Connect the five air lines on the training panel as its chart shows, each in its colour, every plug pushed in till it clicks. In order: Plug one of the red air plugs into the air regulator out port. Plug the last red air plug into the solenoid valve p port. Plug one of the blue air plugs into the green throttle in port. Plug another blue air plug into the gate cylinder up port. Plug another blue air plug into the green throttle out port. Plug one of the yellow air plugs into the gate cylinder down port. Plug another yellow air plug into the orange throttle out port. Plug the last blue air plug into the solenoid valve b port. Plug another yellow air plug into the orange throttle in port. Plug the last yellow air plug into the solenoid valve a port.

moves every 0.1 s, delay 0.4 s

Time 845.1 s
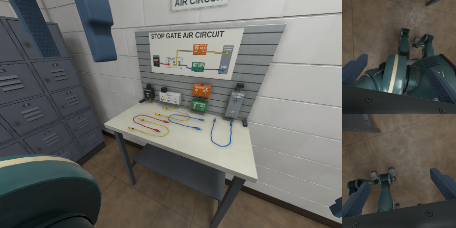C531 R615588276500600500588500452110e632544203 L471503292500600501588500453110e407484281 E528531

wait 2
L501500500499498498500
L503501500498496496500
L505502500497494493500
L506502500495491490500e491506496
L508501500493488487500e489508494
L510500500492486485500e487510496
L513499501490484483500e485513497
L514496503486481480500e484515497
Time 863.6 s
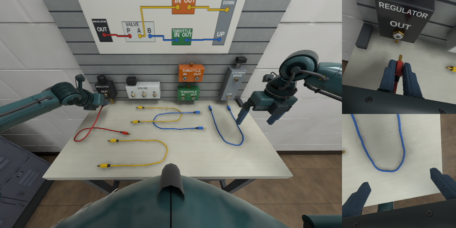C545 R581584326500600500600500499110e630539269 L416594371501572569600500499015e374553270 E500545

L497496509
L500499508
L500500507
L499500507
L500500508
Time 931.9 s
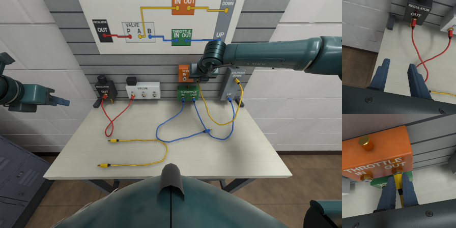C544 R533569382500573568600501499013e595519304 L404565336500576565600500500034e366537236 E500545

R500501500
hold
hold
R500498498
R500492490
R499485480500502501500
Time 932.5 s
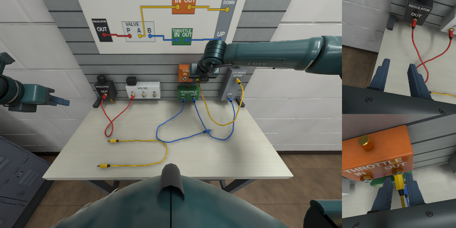C545 R533569381500573568600500499029e596519303 L404565335500576565600500500034e366536235 E500545

R499487470501508500500
R500496465501515500500e495486498
R499507467500518500500
R499514472500519500500
R499519476500520499500
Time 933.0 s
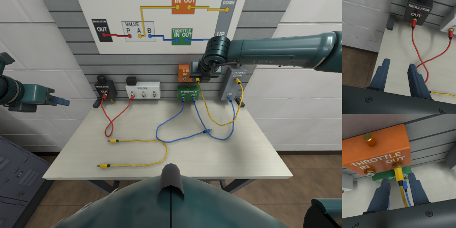C545 R533565376501573569600501497034e597517302 L404565335500576565600500500034e366536236 E500545

R499519480500520499500
R499519482500519500500
R499519482500519500500
R499518482500519499500
R499518483500519499500
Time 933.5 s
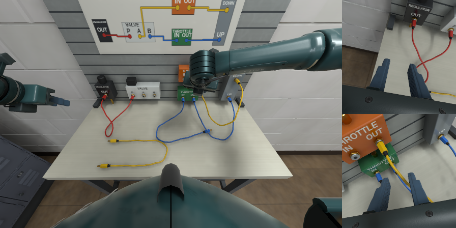C545 R532571360524572565593501464034e591514304 L404566335500576565600500500034e366536236 E500545

R499518483501519500500e476507508
R499518483501519500500e472500506
R499518482500519499500e471492503
R500519481500519499500e473496503
R500521481500519500500e475501503
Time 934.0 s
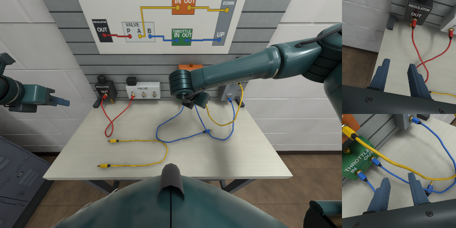C545 R532580351546572552575501434034e579518310 L404566335500576565600500500034e366536236 E500545

R500522481500519500500e479507504
R500524481500517500500e484514505
R502525483500515500500e490517505
R504524489500510500500
R506521495500506500500
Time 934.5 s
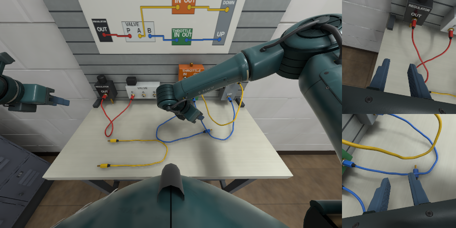C545 R531591341562571534547501412034e565517312 L404565335500576565600500500034e366537236 E500545

R504513498
hold
hold
hold
R503506501500500500495
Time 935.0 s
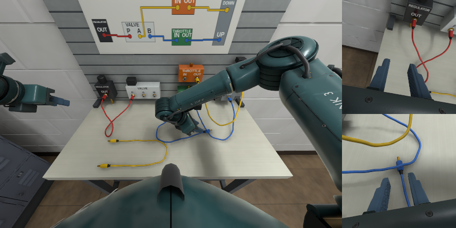C545 R533603334568570520528500404034e560525315 L404566335500576565600500500034e366536236 E500545

R507512501
R509515502
R510515502
R511515502
R512513502
R514509504
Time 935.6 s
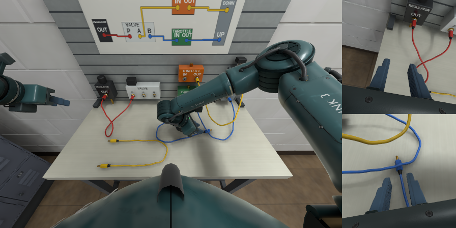C545 R534606335568571520528501404029e561527315 L404566335500576565600500500034e366536236 E500545

R516504505
R515502504
R513502503
R509502502
hold
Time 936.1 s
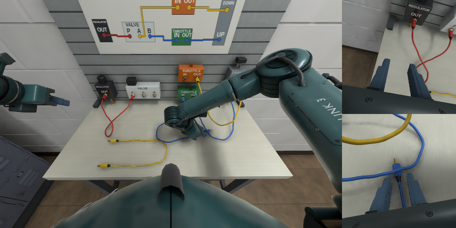C545 R540613336568571520528501404029e564531315 L404566335500576565600500500034e366536236 E500545

hold
R502502501500500500490
R502502501500500500490
R502502501500500500490
R501502500500500500490
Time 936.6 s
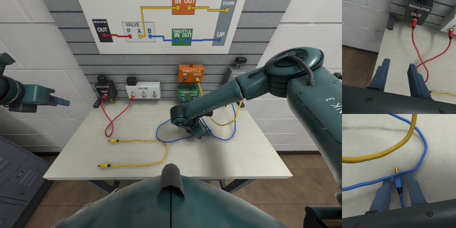C545 R545613337568571520528501404029e568530315 L404566335500576565600500500034e367536236 E500545

R501502500500500500490
R501502500500500500492
R501502501500500500493
R500502501500500500493
hold
